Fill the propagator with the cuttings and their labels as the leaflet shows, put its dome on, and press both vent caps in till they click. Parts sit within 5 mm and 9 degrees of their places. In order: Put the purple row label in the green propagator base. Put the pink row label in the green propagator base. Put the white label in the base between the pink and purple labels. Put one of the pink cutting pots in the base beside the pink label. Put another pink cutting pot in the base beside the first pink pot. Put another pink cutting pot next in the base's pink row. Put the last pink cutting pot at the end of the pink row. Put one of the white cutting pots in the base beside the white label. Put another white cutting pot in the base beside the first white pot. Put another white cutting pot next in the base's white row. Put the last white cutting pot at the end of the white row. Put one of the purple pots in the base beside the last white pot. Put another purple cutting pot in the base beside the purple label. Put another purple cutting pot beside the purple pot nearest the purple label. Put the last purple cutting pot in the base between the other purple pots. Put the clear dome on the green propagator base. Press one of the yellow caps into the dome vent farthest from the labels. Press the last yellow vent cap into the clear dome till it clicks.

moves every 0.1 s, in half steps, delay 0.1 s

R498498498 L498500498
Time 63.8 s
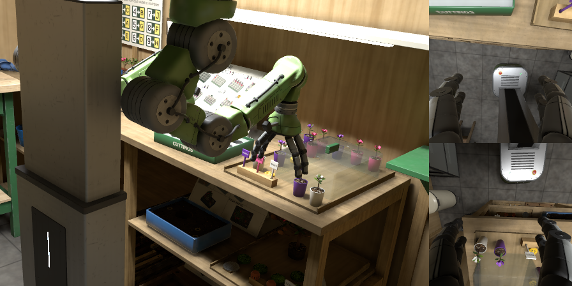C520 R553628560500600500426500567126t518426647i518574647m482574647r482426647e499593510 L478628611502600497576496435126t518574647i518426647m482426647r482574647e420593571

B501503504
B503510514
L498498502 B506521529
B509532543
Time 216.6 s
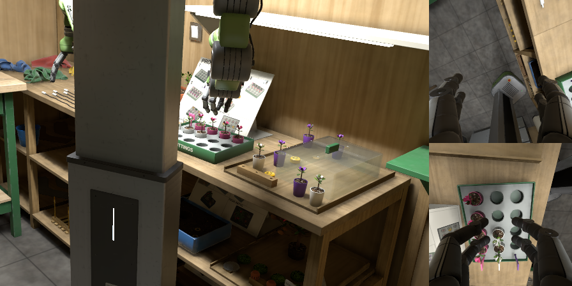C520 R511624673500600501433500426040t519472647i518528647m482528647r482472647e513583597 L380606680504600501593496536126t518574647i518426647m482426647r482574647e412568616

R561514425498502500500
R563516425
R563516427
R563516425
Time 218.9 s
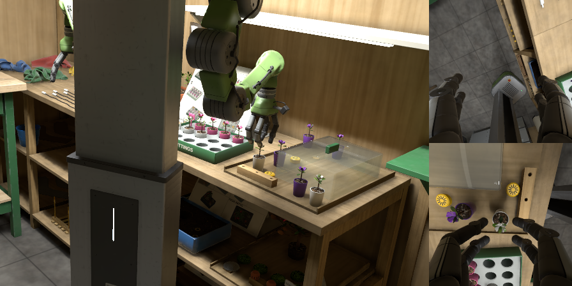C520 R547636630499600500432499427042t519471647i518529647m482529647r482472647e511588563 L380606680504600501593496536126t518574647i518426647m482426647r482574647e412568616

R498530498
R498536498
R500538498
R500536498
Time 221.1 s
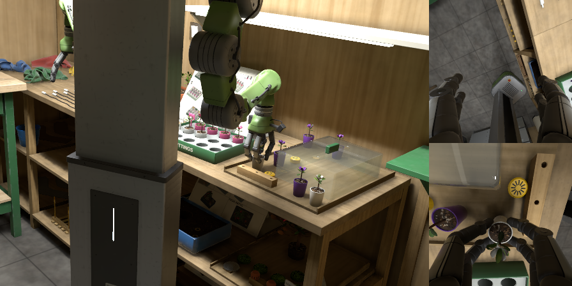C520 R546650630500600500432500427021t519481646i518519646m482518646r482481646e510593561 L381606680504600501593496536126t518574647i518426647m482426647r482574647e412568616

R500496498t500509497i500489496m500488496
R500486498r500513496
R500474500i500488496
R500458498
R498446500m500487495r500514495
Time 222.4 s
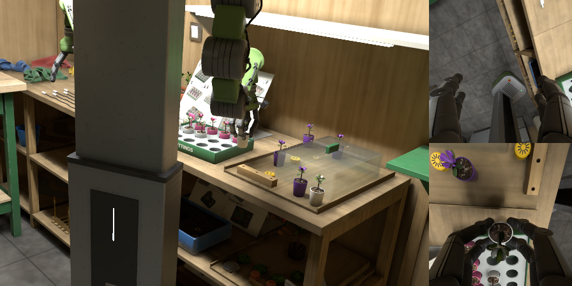C520 R532637649500600499433500426021t519482646i518519646m482518646r482482646e515590576 L381606680503600501593497536126t518574647i518426647m482426647r482574647e412568616

R443498571
R443498571502498502500
R445498573
R447502571502498500500
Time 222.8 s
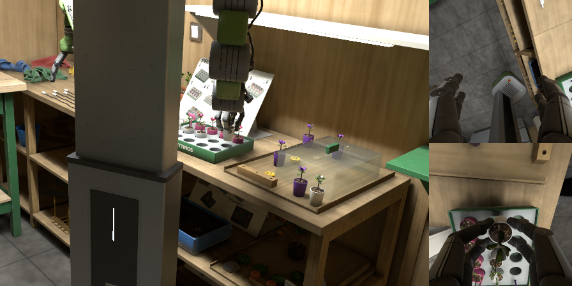C520 R520637665500600499434499425021t519482646i518519646m482518646r482482646e515589589 L380605680503600501593496536126t518574647i518426647m482426647r482574647e412568616

R455510560
R466522544
R482530526
R492528512
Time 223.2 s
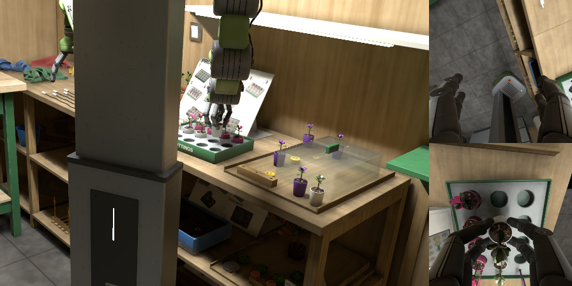C520 R510639677500600499435499424021t519482646i518519646m482518646r482482646e512587601 L380606680504600501593496536126t518574647i518426647m482426647r482574647e412568616

R498518502
hold
hold
hold
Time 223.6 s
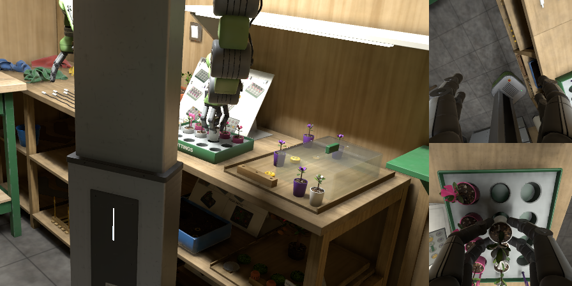C520 R509643679500600500435500424021t519482646i518519646m482518646r482482646e512588602 L380606680504600501593496536126t518574647i518426647m482426647r482574647e412568616

hold
R502500498
R502502498
R502504496
R502506496
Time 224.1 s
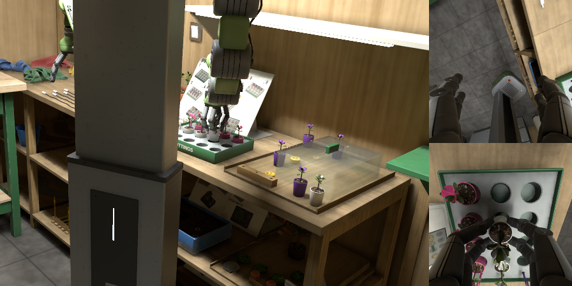C520 R509644679500600500435500424021t519482646i518519646m482518646r482482646e512588602 L380606680504600501593496536126t518574647i518426647m482426647r482574647e412568616

R500508496
R500508496
R502510496
R502510496
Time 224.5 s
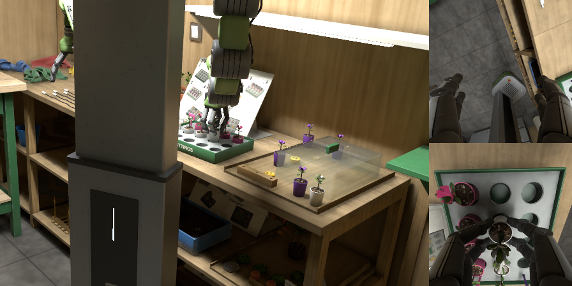C520 R509645679500600500435500424021t519482646i518519646m482518646r482482646e512589602 L380606680504600501593496536126t518574647i518426647m482426647r482574647e412568616

R502510498502502500500
R502510498
R502512498
R500512498
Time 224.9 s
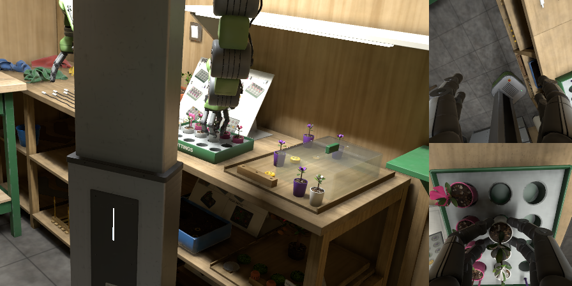C520 R509648679500600501434500425021t519482646i518519646m482518646r482482646e512589601 L380606680504600501593496536126t518574647i518426647m482426647r482574647e412568616

R500510498
R500508498
R502510498
R502512498
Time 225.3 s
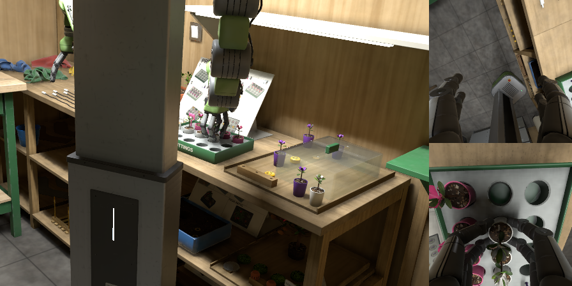C520 R509650679500600500434500425021t519482646i518519646m482518646r482482646e512590601 L380606680504600501593496536126t518574647i518426647m482426647r482574647e412568616

R500510498
R500508498
R502498496
hold
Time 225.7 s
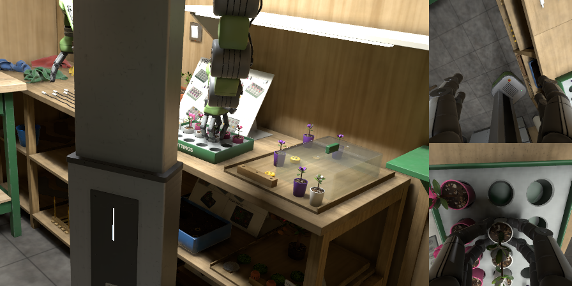C520 R509652679500600501434501425020t519482646i518519646m482518646r482482646e512590601 L380606679504600501593496536126t518574647i518426647m482426647r482574647e412568616

hold
hold
hold
hold
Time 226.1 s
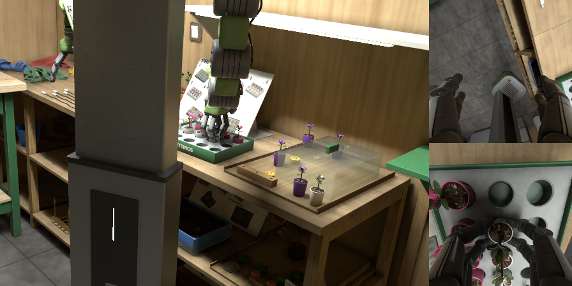C520 R509652679500600500434500425020t519482646i518519646m482518646r482482646e512590601 L380606680504600501593496536126t518574647i518426647m482426647r482574647e412568616

Rt500505498i500492497m500492497r500508498
Rt500501500i500499500m500499500r500501500
Rt500499500i500501500m500501500r500499500
R500500498t500499500i500501500m500501500r500499500
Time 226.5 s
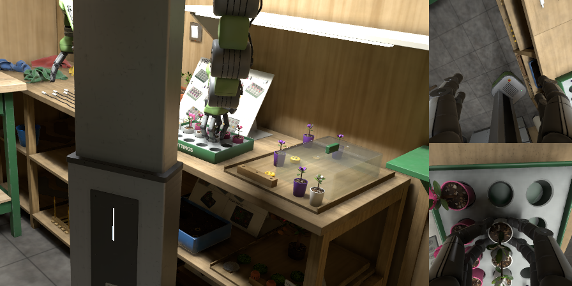C520 R509652679500600501434500425022t519482646i518519646m482519646r482481646e512590601 L380606680504600501593496536126t518574647i518426647m482426647r482574647e412568616

Rt500498500i500502500m500502500r500498500
Rt500497500i500502500m500502500r500498500
Rt499494500i500505500m500506500r500494500
Rt499494500i500505500r500494500
Rt500496500r500496500
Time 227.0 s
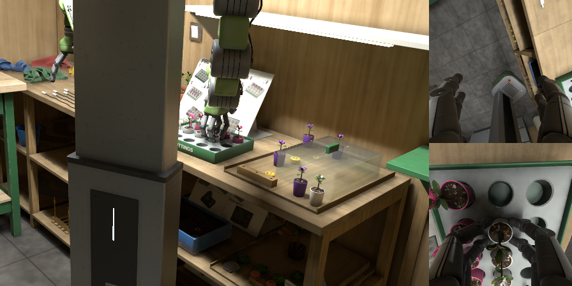C520 R509652679500600501434500425030t519477646i518523646m482522646r482478646e512590601 L380606680504600501593496536126t518574647i518426647m482426647r482574647e412568616

Rt500499500
hold
hold
R502488496
R502476496
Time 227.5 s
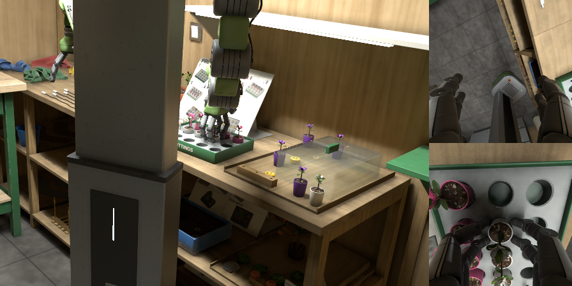C520 R509652679500600501434500425037t518473646i518527646m482526646r482474646e512590601 L380606680504600501593496536126t518574647i518426647m482426647r482574647e412568616

R500464496
R500454498
R500442498
R502434498
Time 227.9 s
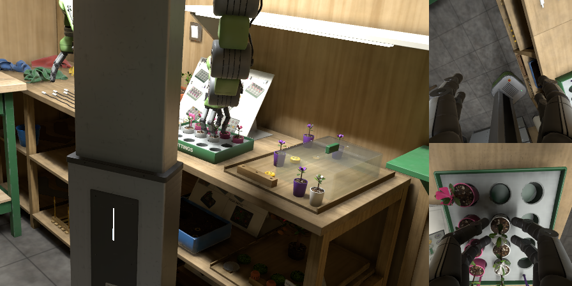C520 R509644679500600501434501425037t518473646i518527646m482526646r482474646e512589601 L380606680504600501593496536126t518574647i518426647m482426647r482574647e412568616

R510436490
R520450476
R536470460
R550490451498502500500
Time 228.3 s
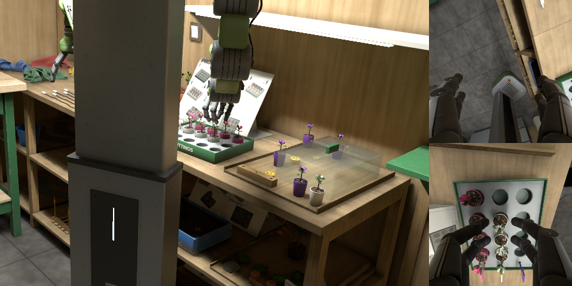C520 R512632676500600501434501425037t518474646i518527646m482526646r482474646e513586600 L380606680504600501593496536126t518574647i518426647m482426647r482574647e412568616

R555500449498512500500
R555502449500522500500m500501500r500499500
R553500449500530500500
R553502447498534500500t500499500i500501500
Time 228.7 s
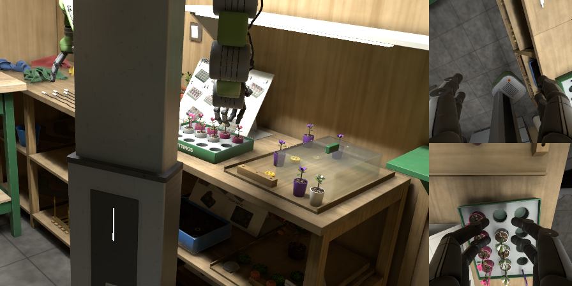C520 R523632666500600502427501432037t518473646i518527646m482527646r482473646e515588591 L380606680504600501593496536126t518574647i518426647m482426647r482574647e412568616

R553500447498536500500
R553500447500536500500
R551498447500536500500
R551498447498536498500m500501500r500499500
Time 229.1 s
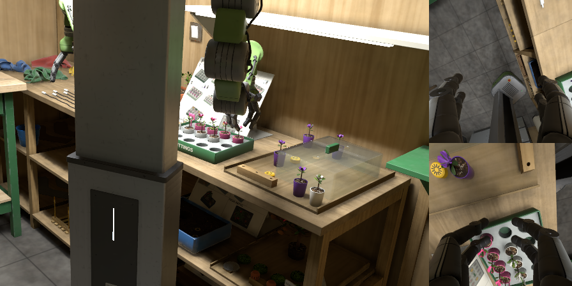C520 R534632656499600502412500453039t518473646i518527646m482527646r482473646e517590583 L380606680504600501593496536126t518574647i518426647m482426647r482574647e412568616

R553498447498536498500
R553500447498536500500
R553500449500536500500
R551500449500536500500t500499500i500501500r500499500
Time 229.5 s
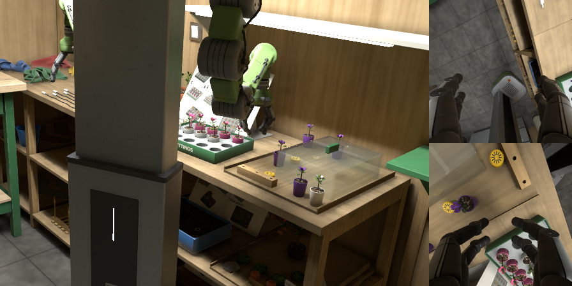C520 R545632645500600501403500477039t518473646i518527646m482528646r482472646e517590576 L381606680504600501593496536126t518574647i518426647m482426647r482574647e412568616

R551500447498536500500
R551500445498536500500
R553500447498536498500
R553502447498536498500t500499500i500501500m500501500
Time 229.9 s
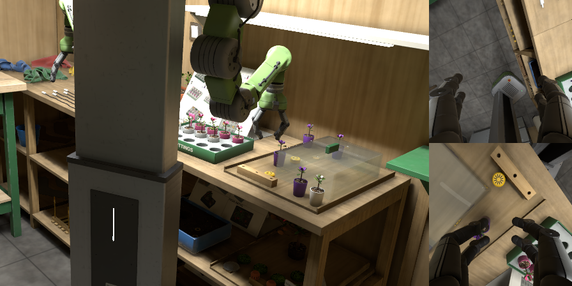C520 R556632635499600501400499503040t518472646i518528646m482528646r482472646e516591571 L381606680504600501593496536126t518574647i518426647m482426647r482574647e412568616

R551498449500536498500
R549496448500536500500
R549498444498536500500
R549498442498536500500
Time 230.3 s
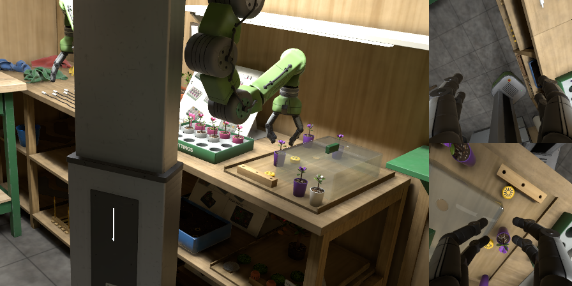C520 R566631624500600501404499529042t518471646i518529646m482529646r482471646e516591569 L381606680504600501593496536126t518574647i518426647m482426647r482574647e412568616

R545498440500536498500
R541498440500536498500
R537498438498536500500
R533498436498536500500
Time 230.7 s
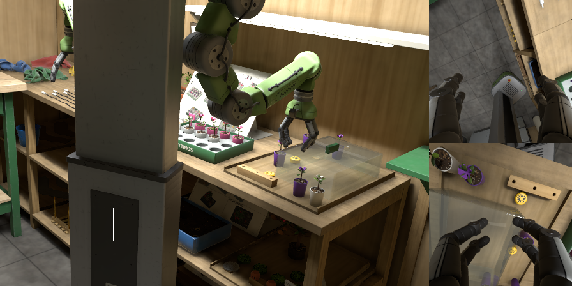C520 R576631612500600501415499553042t518471646i518529646m482529646r482471646e515592568 L381606680504600501593496536126t518574647i518426647m482426647r482574647e412568616

R527498432498536500500
R523498430498536500500
R517498430500534498500
R513502428500530498500
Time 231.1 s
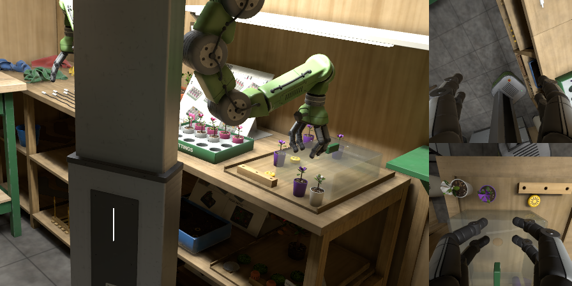C520 R582631599500600501431499573042t518471646i518529646m482529646r482471646e515592567 L381605680504600501593496536126t518574647i518426647m482426647r482574647e412568616

R507502426498518500500
R507498426
R507498426
R507502428
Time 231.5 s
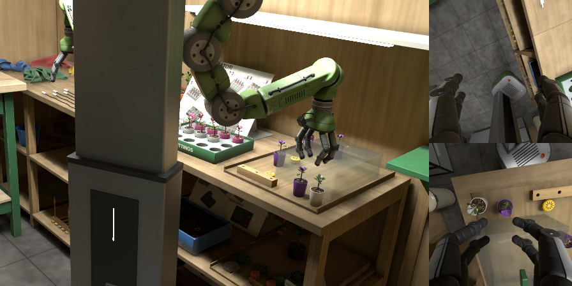C520 R584631584500600501440499580042t518471646i518529646m482529646r482471646e512591566 L381605680504600501593496536126t518574647i518426647m482426647r482574647e412568616

R507504436
R505506446
R502510462
R502510476
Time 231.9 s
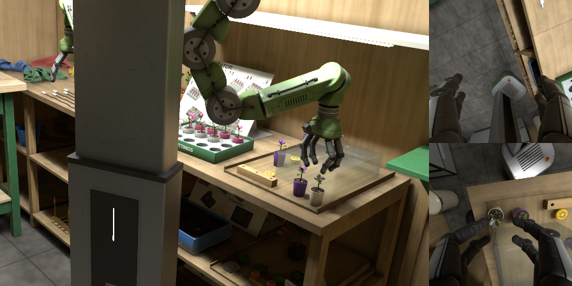C520 R585632571500600501440499580042t518471646i518529646m482529646r482471646e510591566 L381605679504600501593496536126t518574647i518426647m482426647r482574647e412568616

R502506488
R500502496
hold
hold
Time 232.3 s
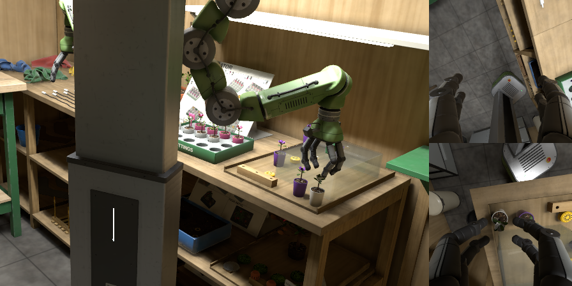C520 R585633570500600501440500580042t518471646i518529646m482529646r482471646e510591566 L381605680504600501593496536126t518574647i518426647m482426647r482574647e412568616

R500506498
R502512496
R504518494
R504524492
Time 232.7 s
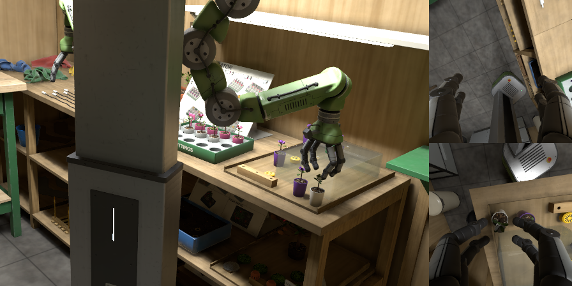C520 R585635569500600500439500580042t518471646i518529646m482529646r482471646e510592566 L381605680504600501593496536126t518574647i518426647m482426647r482574647e412568616

R502534494
R500538496
R500542498
R500542498
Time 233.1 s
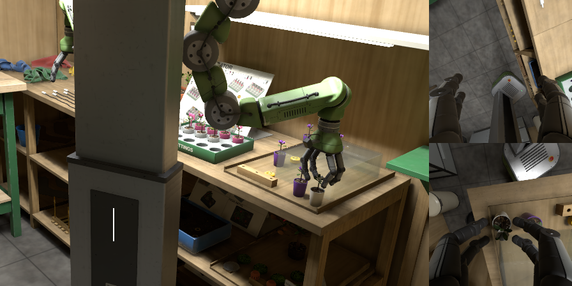C520 R586642568500600500439500580042t518471646i518529646m482529646r482471646e510594566 L381605680504600501593496536126t518574647i518426647m482426647r482574647e412568616

R502536498
R500528500
R500522498
R498516498
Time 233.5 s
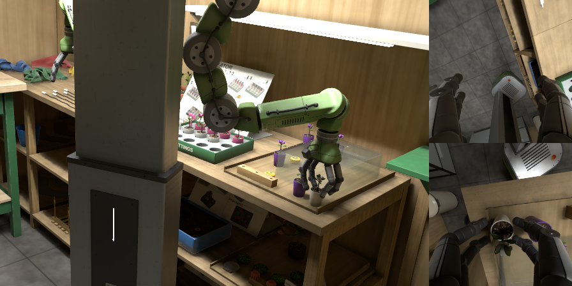C520 R586649569500600500440500580042t518471646i518529646m482529646r482471646e509596566 L381605680504600501593496536126t518574647i518426647m482426647r482574647e412568616

hold
hold
R500500498
Rt500505500i500495500m500495500r500505500
Rt500510500i500489500m500490500r500511500
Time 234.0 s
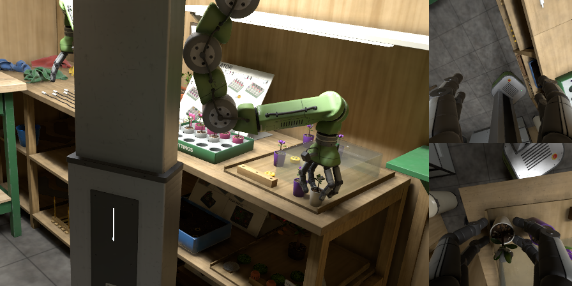C520 R586651568500600500439500580042t518471646i518529646m482529646r482472646e509597566 L381605680504600501593496536126t518574647i518426647m482426647r482574647e412568616

Rt500511500i500489500m500489500r500512500
Rt500511500i500488500m500489500r500511500
Rt500502499i500497499m500497499r500503499
Rt500505497i500491496m500491496r500509496
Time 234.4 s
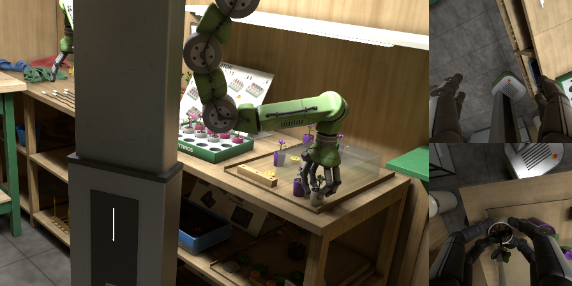C520 R586651568500600500440500580023t519481647i518520647m482520647r482481647e509597566 L381605680504600501593496536126t518574647i518426647m482426647r482574647e412568616

Rt500509495i500484493m500484493r500515493
Ri500485494m500485494
hold
hold
R500486500
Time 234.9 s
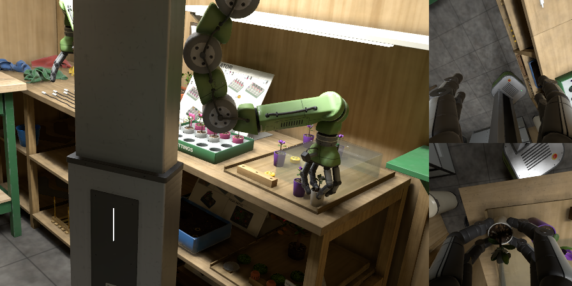C520 R586651568500600500440500580021t519482645i518518646m482519646r482482646e509597566 L381605680504600501593496536126t518574647i518426647m482426647r482574647e412568616

R500470500
R500452500
R500440498
R500424496
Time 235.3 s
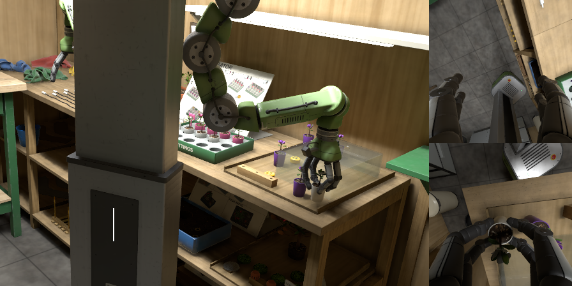C520 R586645569501600500440500580021t519482645i518518646m482519645r482482646e509596566 L381605680503600501593496536126t518574647i518426647m482426647r482574647e412568616

R498416502
R498426524
R497448550
R497474574
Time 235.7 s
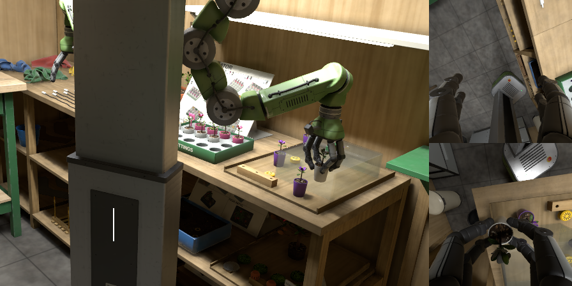C520 R586630570501600500440500580020t519482645i518518646m482519645r482482646e511591566 L381605679503600501593496536126t518574647i518426647m482426647r482574647e412568616

R497490588500496500500
R497498594500494500500
R493500592500494500500
R487498592502494502500
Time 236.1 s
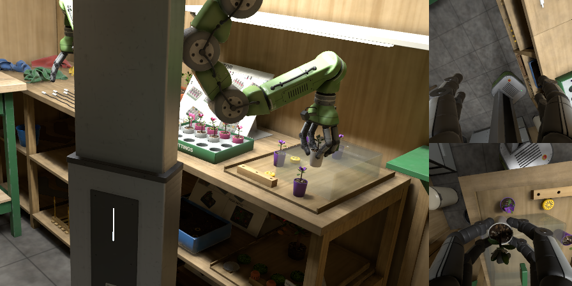C520 R585626587501600499438501578020t519482645i518518646m482518645r482482646e514590566 L381605680503600501593496536126t518574647i518426647m482426647r482574647e412568616

R479496588502494500500
R471498586502494500500
R463502584502494500500
R453504580502494500500
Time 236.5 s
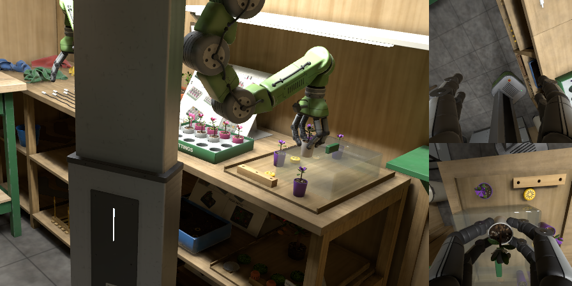C520 R581626606501600499435502576020t519482645i518518646m482518645r482482646e518590569 L381605680503600501593497536126t518574647i518426647m482426647r482574647e412568616

R449502577504494500500
R443504571504494502500
R437504569502494502500
R433504565502494500500
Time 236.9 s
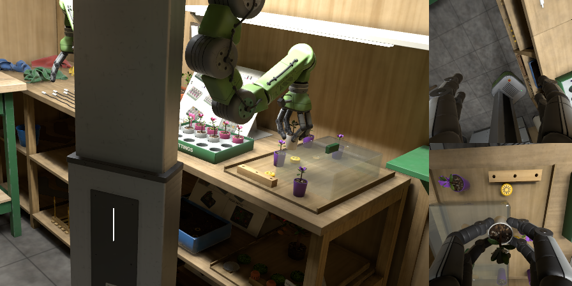C520 R571627622501600500432501573020t519482645i518518646m482518645r482482646e518592571 L381606680503600501593497536126t518574647i518426647m482426647r482574647e412568616

R433504563502494500500
R433504561502494502500
R433504563502494502500
R431504565502494502500
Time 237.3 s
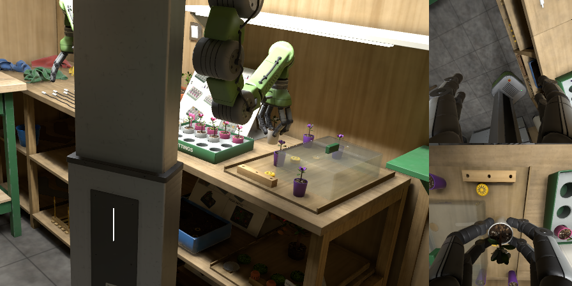C520 R557628636501600500429501570020t519482645i518518646m482518645r482482646e518593574 L381606680503600501593497536126t518574647i518426647m482426647r482574647e412568616

R429504565502494502500
R429504565502494502500
R431506565
R431506565
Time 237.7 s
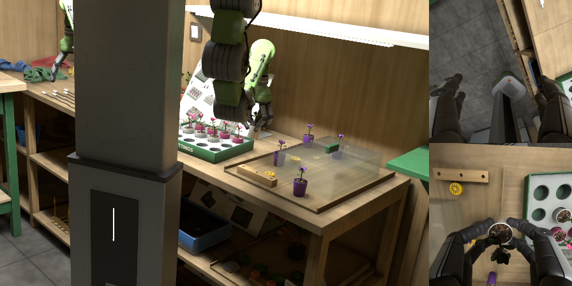C520 R543629650501600500426501567020t519482645i518518645m482518645r482482646e518594581 L381606680503600501593497536126t518574647i518426647m482426647r482574647e412568616

R431506563500498500500
R435516559
R441530553
R460544538
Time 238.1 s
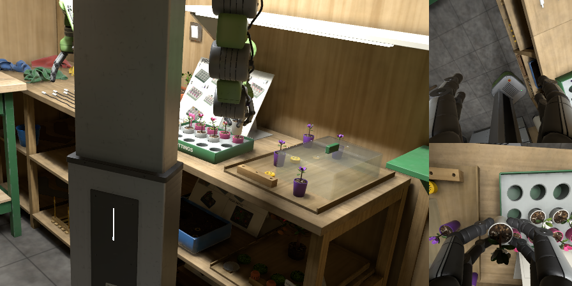C520 R529632663502600499425502566020t519482645i518518645m482518645r482482646e517595591 L380606680503600501593497536126t518574647i518426647m482426647r482574647e412568616

R480550520
R494546506
R500534500504500502500t499507498i501487495m501487496r501514495
R502518496
